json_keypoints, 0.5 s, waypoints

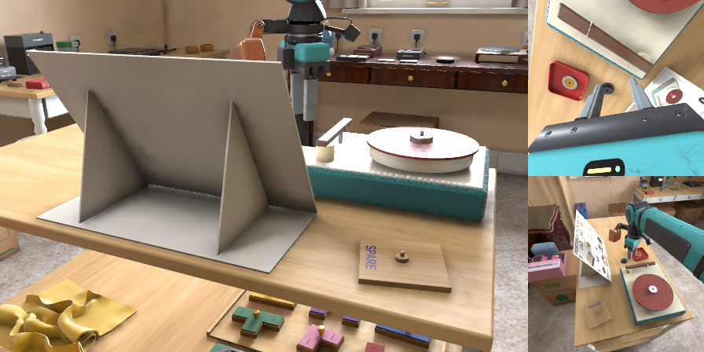R 809 30 140, 0 0 -100, -61 79 0, 46. Camera 604 861 341, 30 -88 -36, -95 -32 -2
{"arm": {"points": [809.7, 29.8, 260.4, 829.2, 3.8, 140.3, 789.1, 55.9, 140.5]}}

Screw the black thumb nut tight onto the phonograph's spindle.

{"arm": {"points": [892.2, 36.7, 186.5, 903.8, 6.4, 66.4, 880.6, 67.9, 66.6]}}
